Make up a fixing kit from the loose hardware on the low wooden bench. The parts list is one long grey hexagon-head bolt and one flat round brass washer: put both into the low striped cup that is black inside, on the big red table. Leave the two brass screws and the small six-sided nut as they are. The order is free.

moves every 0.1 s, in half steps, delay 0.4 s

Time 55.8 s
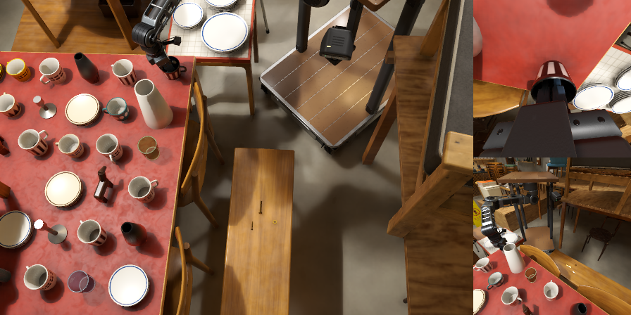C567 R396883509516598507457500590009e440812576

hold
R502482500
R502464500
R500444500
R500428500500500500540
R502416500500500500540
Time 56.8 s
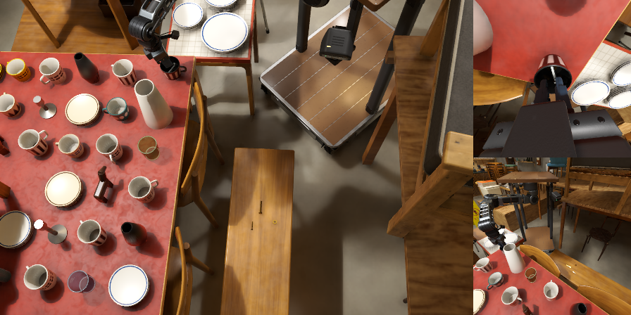C567 R395872508516598507457500590016e441807576

R502462500502500500540
R502480500500500500540
R502492500500500500540
R502498502500500500538
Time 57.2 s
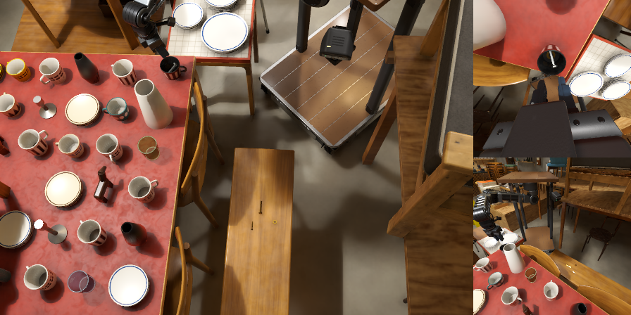C567 R396855509516599507457500590029e442798576

R502496500
R502496500
hold
hold
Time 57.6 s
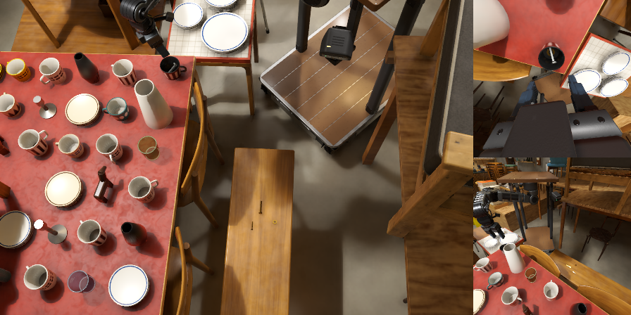C567 R396850509516598507457500590065e443796575

hold
hold
hold
hold
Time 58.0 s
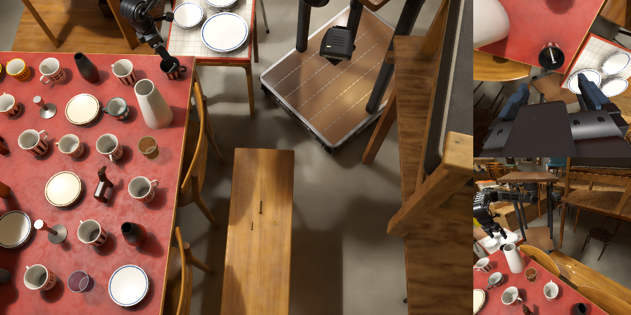C567 R396850509516598507457500590094e443796575

hold
hold
hold
hold
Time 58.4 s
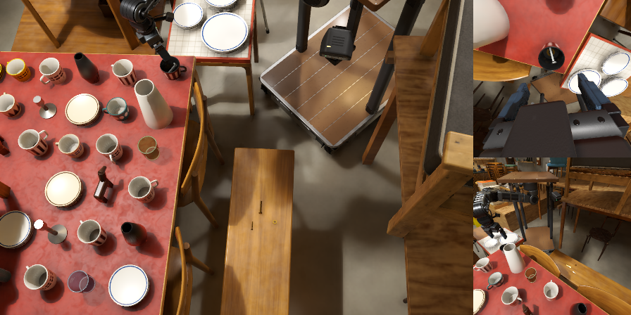C567 R396850509516598507457500590094e443796575

hold
hold
hold
hold
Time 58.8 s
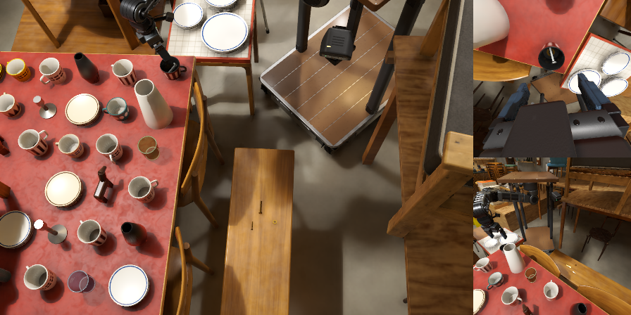C567 R396850509516598507457500590094e443796575

done
